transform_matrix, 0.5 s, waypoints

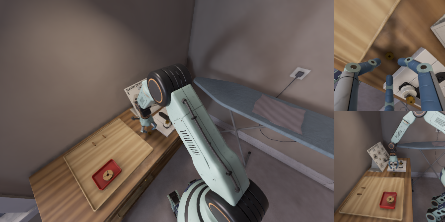R 504 115 84, 0 0 -100, 54 -84 0, 45, tips 0 -30 147, 26 15 147, -26 15 146. Base. Camera 43 177 790, 60 -27 -75, -42 -91 0
matrix: 0.841 0.541 0.002 0.504 0.541 -0.841 -0.001 0.115 0.001 0.002 -1.000 0.084; gripper: 0.045; thumb: 0.000 -0.030 0.147; index: 0.026 0.015 0.147; middle: -0.026 0.015 0.146
base: 0.000 0.000 0.000

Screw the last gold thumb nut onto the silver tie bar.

matrix: 0.571 0.821 0.000 0.505 0.821 -0.571 -0.003 0.115 -0.002 0.001 -1.000 0.032; thumb: 0.000 -0.031 0.147; middle: -0.026 0.016 0.146
